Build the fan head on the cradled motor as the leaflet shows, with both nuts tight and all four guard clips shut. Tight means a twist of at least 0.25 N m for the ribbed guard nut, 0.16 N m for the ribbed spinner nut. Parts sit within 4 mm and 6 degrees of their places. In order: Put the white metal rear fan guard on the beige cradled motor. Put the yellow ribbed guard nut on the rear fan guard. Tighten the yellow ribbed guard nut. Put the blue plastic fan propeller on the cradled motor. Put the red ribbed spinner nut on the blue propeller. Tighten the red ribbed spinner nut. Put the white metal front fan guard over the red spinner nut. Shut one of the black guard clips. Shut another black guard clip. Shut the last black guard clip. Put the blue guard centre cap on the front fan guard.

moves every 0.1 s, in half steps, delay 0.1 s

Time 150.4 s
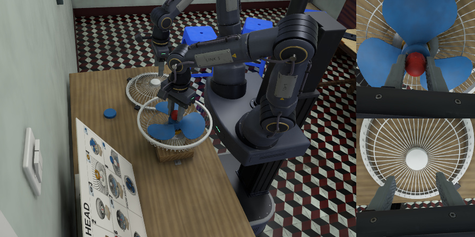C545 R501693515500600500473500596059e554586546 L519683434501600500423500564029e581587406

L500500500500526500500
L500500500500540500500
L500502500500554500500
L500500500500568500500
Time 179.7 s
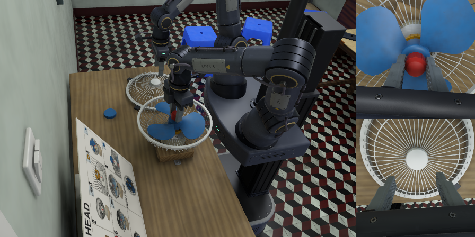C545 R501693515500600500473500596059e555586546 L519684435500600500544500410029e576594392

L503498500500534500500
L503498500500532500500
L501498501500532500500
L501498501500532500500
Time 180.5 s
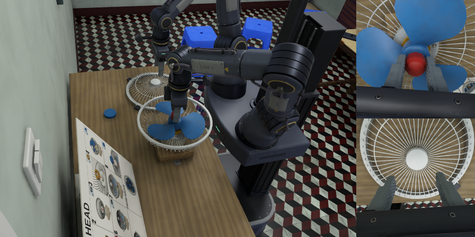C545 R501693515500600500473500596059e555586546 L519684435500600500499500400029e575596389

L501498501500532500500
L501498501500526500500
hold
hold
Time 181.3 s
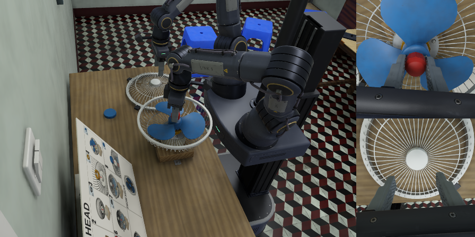C545 R501693515500600500473500596059e555586546 L519684435500600500476500403029e575597388

L503498500501546499500
L503498500501540499500
L503498500500538500500
L501500501500536500500
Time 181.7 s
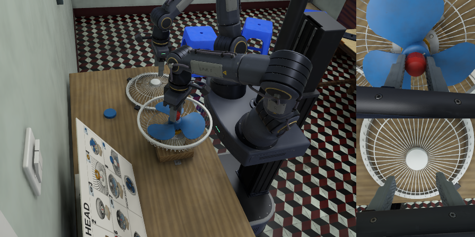C545 R501693515500600500473500596059e555586546 L519684435500600500448500415029e574599386

L501498501500530500500
hold
hold
hold
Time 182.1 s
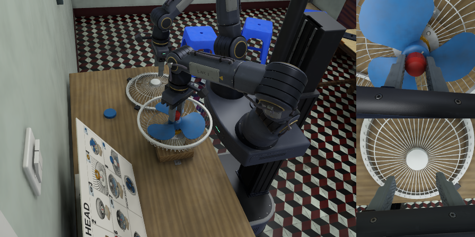C545 R501693515500600500473500596059e555586546 L519684435500600500437500422029e571603382

L501498501500500500516
hold
hold
hold
L503500500
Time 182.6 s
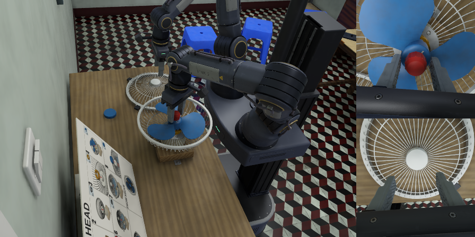C545 R501693515500600500473500596059e555586546 L519684435500600500437500422045e571603382

hold
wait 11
L503498500500488500500
L503498500500464500500
L501498501500444500500
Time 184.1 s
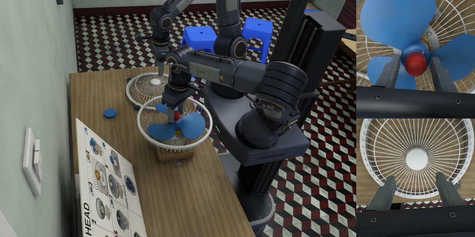C545 R501693515500600500473500596059e555586546 L519684435500600500446500416045e572602382

L500500500500438500500
L500500500500436500500
L501498499499436501500
L503498500499436501500
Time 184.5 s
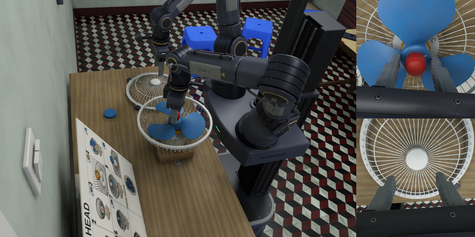C545 R501693515500600500473500596059e555586546 L519684435500600500495500400045e573599386

L503498500500436500500
L503500500500434500500
L501498501500436500500
L501498501500436500500
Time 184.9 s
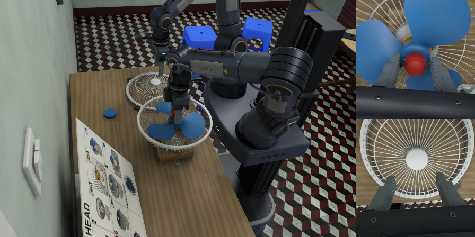C545 R501693515500600500473500596059e555586546 L519684435501600500535500406045e575597389

L501498501500436500500
L503500500500434500500
L501498499500436500500
L501498499500436500500
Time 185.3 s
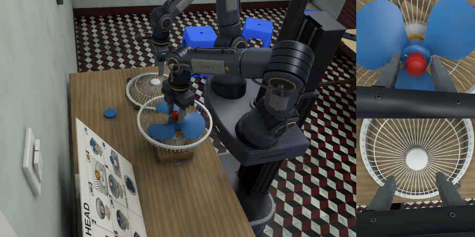C545 R501693515500600500473500596059e555586546 L518684435501600500574500432045e576595391

L501498501500436500500
L501500501500436500500
L503500500500438500500
L503498500500436500500
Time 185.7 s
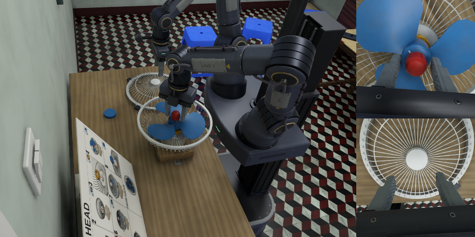C545 R501693515500600500473500596059e555586546 L518684435501600501598500478045e577593394

L503498500499434501500
L501498501500436500500
L501500501500436500500
L501500501500438500500
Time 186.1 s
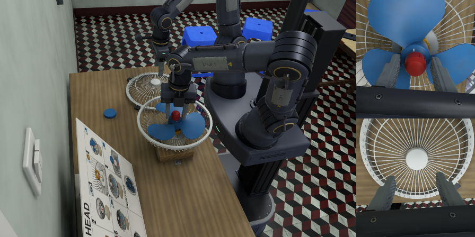C545 R501693515500600500473500596059e555586546 L518684435500600501598500519045e578592396

L503498500499436499500
L503498500500436500500
L500498500500436500500
L503500500500436500500
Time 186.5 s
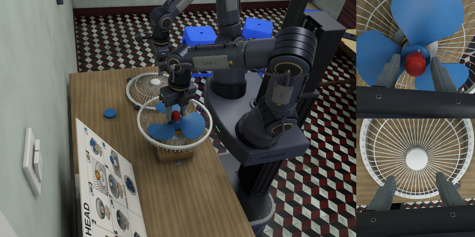C545 R501693515500600500473500596059e555586546 L518684435500600500580499561045e579590398

L501498501500448500500
L503498500500472500500
hold
L501500499
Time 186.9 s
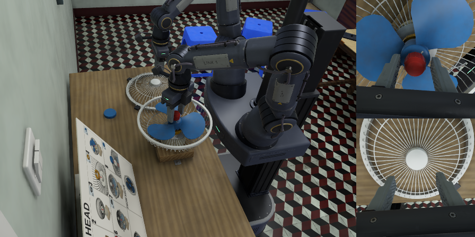C545 R501693515500600500473500596059e555586546 L518683435500600501563499578045e579590399

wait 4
L503500500500500500496
hold
hold
hold
L503498500500500500506
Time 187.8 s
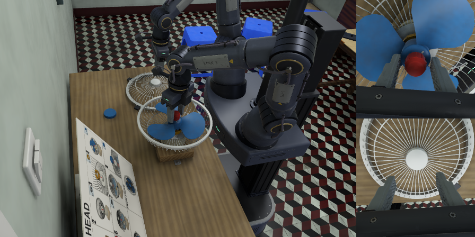C545 R501693515500600500473500596059e555586546 L518684435501600501563499578041e579590399

L503498500500500500506
L501498501500500500506
L500498500500500500506
L500498500500500500506
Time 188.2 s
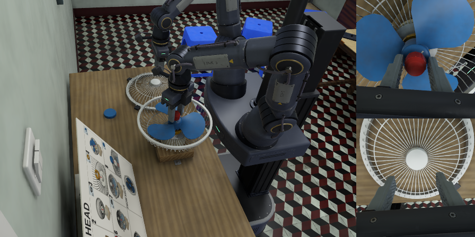C545 R501693515500600500473500596059e555586546 L518683435501600501563499578033e579590399

L503500500500500500506
L503500500500500500506
L503500500499500501506
hold
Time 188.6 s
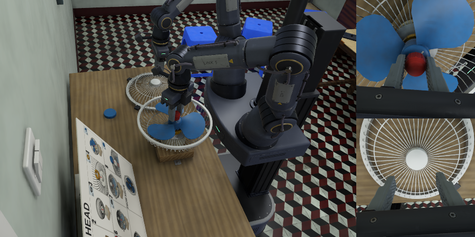C545 R501693515500600500473500596059e555586546 L518683435500600500563500578029e579590399

hold
hold
L503500500500500500506
hold
hold
L501498499
hold
hold
hold
hold
hold
hold
L503498500
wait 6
L503498500500514500500
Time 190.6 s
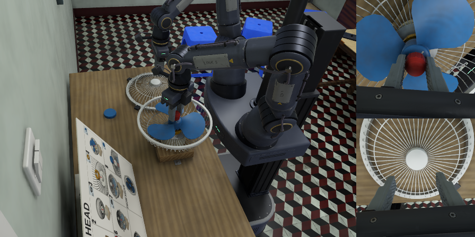C545 R501693515500600500473500596059e555586546 L518683435500600500563500578029e579590399

L503498500500546500500
L503498500500572500500
L503498500500582500500
L503498500500582500500
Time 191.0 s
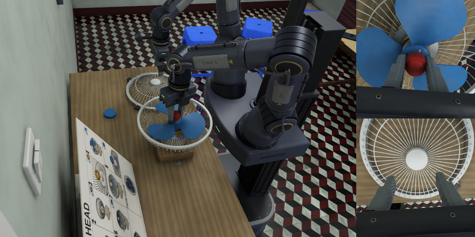C545 R501693515500600500473500596059e555586546 L518683435500600500590500544029e578591398

L503498500501584499500
L503498500501582499500
L503500500500582500500
L503500500500584500500
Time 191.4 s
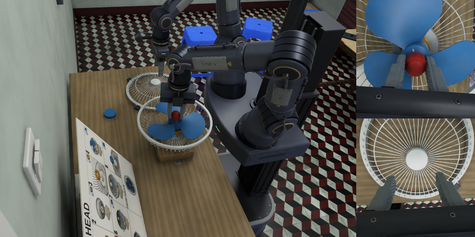C545 R501693515500600500473500596059e555586546 L518684435501600500599499485029e577592395

L503500500500582500500
L503498500500582500500
L503498500500582500500
L503498500500582500500
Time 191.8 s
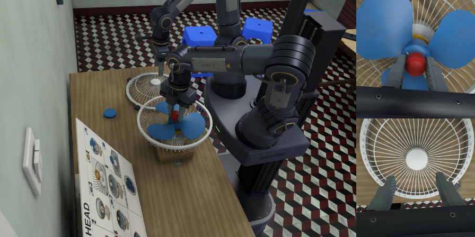C545 R501693515500600500473500596059e555586546 L518684435500600500574499432029e576594393

L503498500500582500500
L503498500500582500500
L503498500500584500500
L501498499500584500500
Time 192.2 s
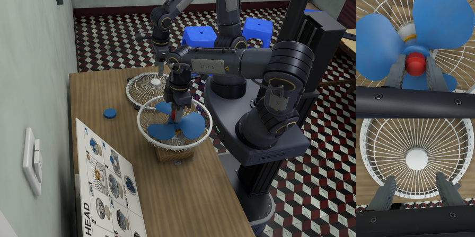C545 R501693515500600500473500596059e555586546 L519684435500600499523499403029e575596390

L501500499500584500500
L500500500500580500500
L500498500500572500500
L500498500500566500500
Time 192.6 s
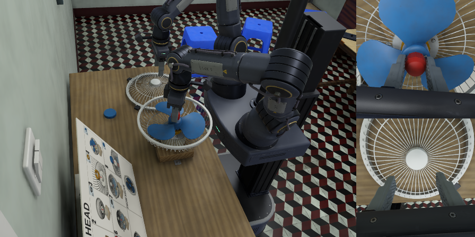C545 R501693515500600500473500596059e555586546 L519684435500600499462499408029e574598386

L501500501500564500500
L501500501500550500500
L501498501500526500500
hold
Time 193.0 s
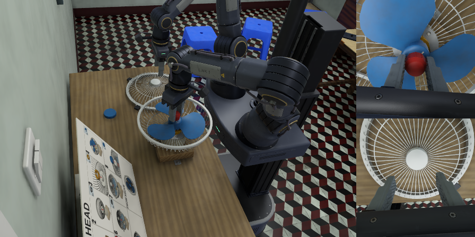C545 R501693515500600500473500596059e555586546 L519684435500600499437499422029e572602382

hold
L501498501500500500516
hold
hold
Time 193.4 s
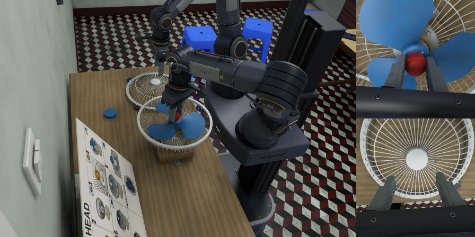C545 R501693515500600500473500596059e555586546 L519684435500600499437499422034e571603382

hold
L503500500
hold
hold
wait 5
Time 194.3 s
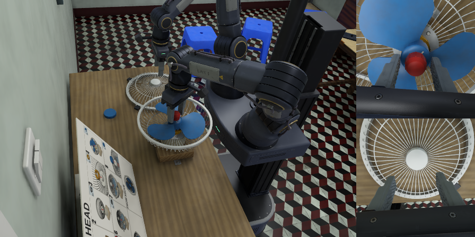C545 R501693515500600500473500596059e555586546 L519684435500600499437499422045e571603382

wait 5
L503498500500486500500
L503498500500462500500
L501498501500442500500
L501498501499436501500
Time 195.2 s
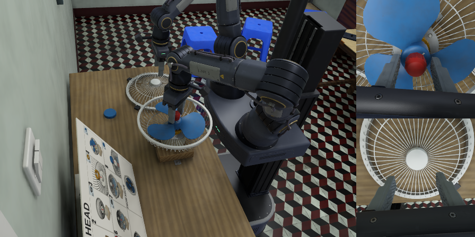C545 R501693515500600500473500596059e555586546 L519684435500600499463499407045e572601384

L500498500500436500500
L501500499500438500500
L501500499500436500500
L504498501500436500500
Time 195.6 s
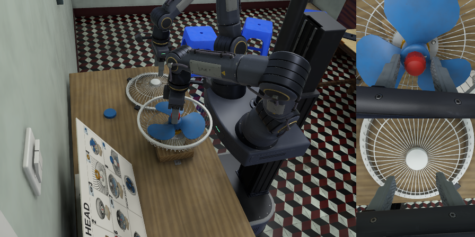C545 R501693515500600500473500596059e555586546 L519684435501600499508499400045e574598387

L501498501500436500500
L501498501499436501500
L503500500499436501500
L503500500500436500500
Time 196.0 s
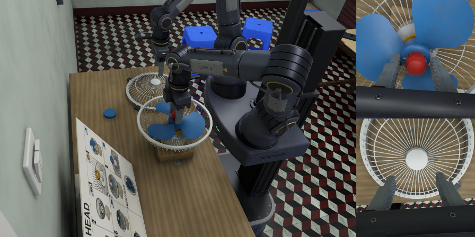C545 R501693515500600500473500596059e555586546 L519684435501600499547499412045e575596390

L503498500500436500500
L501498501500436500500
L503498503500436500500
L503500500500436500500
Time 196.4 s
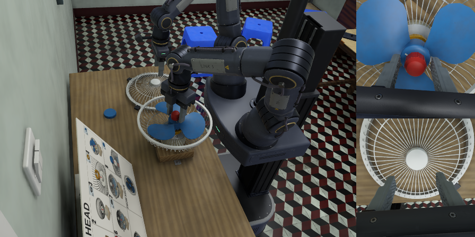C545 R501693515500600500473500596059e555586546 L519684435501600500585499447045e576594392

L501498499500436500500
L501498499500436500500
L501498501500436500500
L501500501500436500500
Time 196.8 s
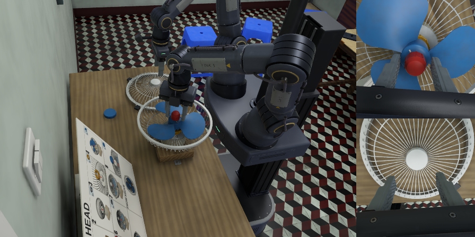C545 R501693515500600500473500596059e555586546 L518684435501600500600499490045e577593395

L503500500500436500500
L503498500500436500500
L501498501500438500500
L501498501500436500500
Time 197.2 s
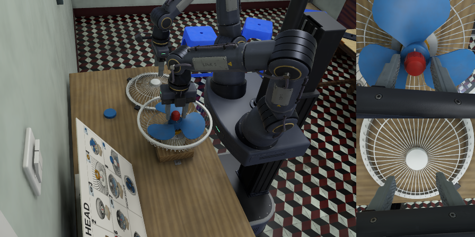C545 R501693515500600500473500596059e555586546 L518684435501600501593499536045e578591397

L500498500500436500500
L501500499500436500500
L501500499500436500500
L503498500500450500500
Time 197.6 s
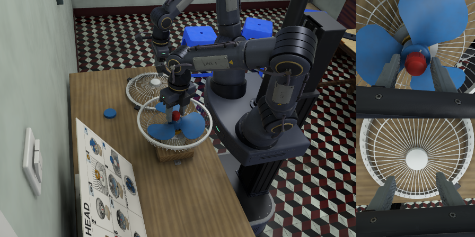C545 R501693515500600500473500596059e555586546 L518684435501600501571499571045e579590399

L501498501500476500500
hold
hold
hold
hold
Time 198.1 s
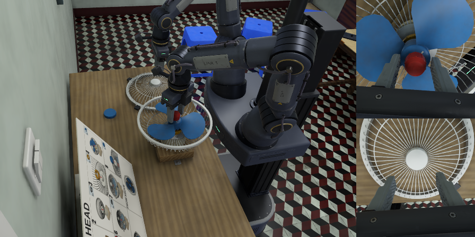C545 R501693515500600500473500596059e555586546 L518684435501600501563499578045e579590399

hold
hold
L503500500500500500496
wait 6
L503498500500500500496
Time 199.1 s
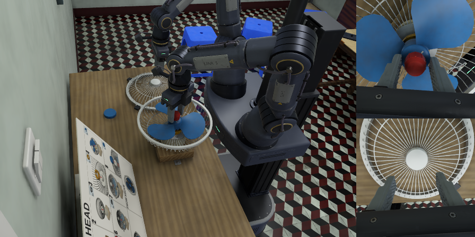C545 R501693515500600500473500596059e555586546 L518684435501600501563499578041e579590399

hold
L503498500499500501496
hold
L500498500500500500496
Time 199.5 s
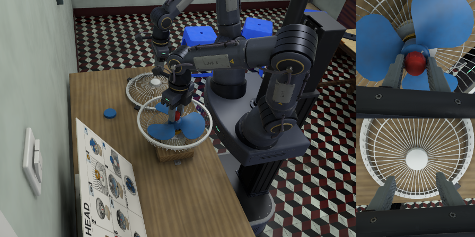C545 R501693515500600500473500596059e555586546 L519684435500600501563499578033e579590399

hold
L501498501500500500496
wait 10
L503500500
hold
hold
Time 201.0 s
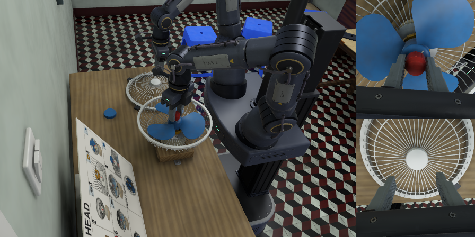C545 R501693515500600500473500596059e555586546 L518684435500600501563499578029e579590399

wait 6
L503498500
hold
hold
L503498500500518500500
L503498500500550500500
L503498500500574500500
L501498501500582500500
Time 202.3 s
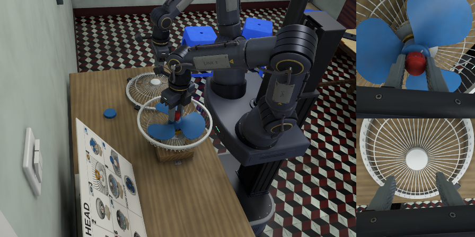C545 R501693515500600500473500596059e555586546 L518684435501600500584499555029e579590398

L501498501500582500500
L501498501501582499500
L501498501501582499500
L503498500500584500500
